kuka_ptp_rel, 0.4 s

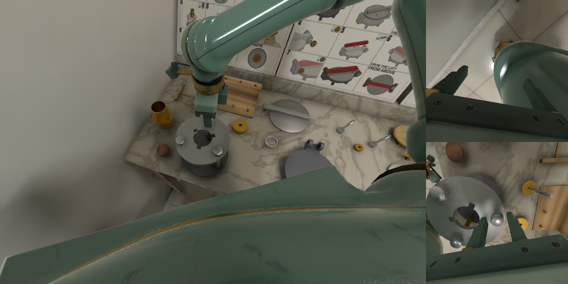R joints 111 24 -114 116 118 -80 43, 390 -75 965, 0 1 -100, 93 -38 0, 38. L joints -14 14 -27 63 15 -45 39, 118 235 468, 0 0 -100, 0 -100 0, 110. Torso joints 336. Base. Head -15 64. Camera 127 -16 1351, 42 -11 -90, -26 -97 0

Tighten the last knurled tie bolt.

R: PTP_REL {A1 -0.02, A2 -0.03, A3 -0.01, A4 -0.14, A5 0.07, A6 0.02, A7 -0.03}
R: GRIP(21.9)
